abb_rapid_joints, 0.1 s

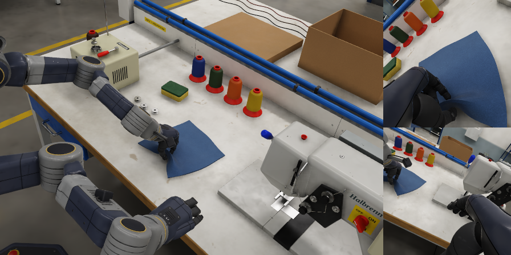R joints -21 81 71 73 -22 -114 -71, 589 -162 1041, -4 32 -95, 69 69 21, 96, tips 15 -12 123, 21 106 124, 4 106 125, -13 107 122, -28 104 102. L joints 33 68 -87 83 30 -96 98, 571 221 866, 1 0 -100, -62 -78 0, 6, tips 15 -33 124, 15 -64 124, 6 -43 68, -10 -41 61, -21 -40 55. Torso joints 560. Camera 607 -636 1745, 3 75 -66, 100 1 6
T_ROB_R: MoveAbsJ [-20.7,81.4,71.3,72.6,-22.2,-113.9,-71.0], vmax, fine, tool0;
T_ROB_R: g_MoveTo 96.0;
T_ROB_R: Set_thumb [14.9,-12.0,123.1];
T_ROB_R: Set_index [21.1,105.6,124.2];
T_ROB_R: Set_middle [4.0,106.3,125.3];
T_ROB_R: Set_ring [-12.5,106.7,121.6];
T_ROB_R: Set_little [-28.1,104.4,102.2];
T_ROB_L: MoveAbsJ [33.5,67.5,-86.6,83.0,30.3,-96.2,98.0], vmax, fine, tool0;
T_ROB_L: g_MoveTo 5.6;
T_ROB_L: Set_thumb [15.1,-33.0,123.9];
T_ROB_L: Set_index [15.4,-63.7,124.4];
T_ROB_L: Set_middle [6.4,-43.4,68.3];
T_ROB_L: Set_ring [-9.7,-41.0,60.8];
T_ROB_L: Set_little [-21.4,-40.3,54.8];
Set_torso [560.0];

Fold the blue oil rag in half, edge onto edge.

T_ROB_L: MoveAbsJ [33.5,67.4,-86.7,82.8,30.5,-96.1,97.9], vmax, fine, tool0;
T_ROB_L: g_MoveTo 6.5;
T_ROB_L: Set_thumb [15.2,-31.9,124.2];
T_ROB_L: Set_index [15.4,-64.3,125.4];
T_ROB_L: Set_middle [6.4,-43.4,71.3];
T_ROB_L: Set_ring [-9.8,-40.8,63.2];
T_ROB_L: Set_little [-21.3,-39.4,56.8];
